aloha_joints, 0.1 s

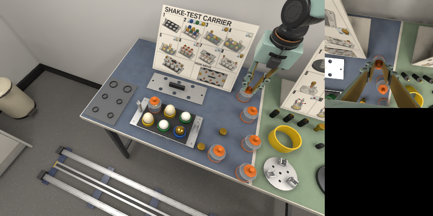R joints 50 38 97 0 45 39, 539 -613 80, 0 0 -100, -100 0 0, 30. Torso joints 59. Base. Camera 713 -27 680, 20 -47 -86, -92 -39 0
[0.880, 0.656, 1.700, 0.005, 0.784, 0.685, 0.17, 0.059, 0.000, 0.000, 0.000]

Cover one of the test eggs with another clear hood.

[0.880, 0.656, 1.700, 0.005, 0.785, 0.685, 0.05, 0.059, 0.000, 0.000, 0.000]
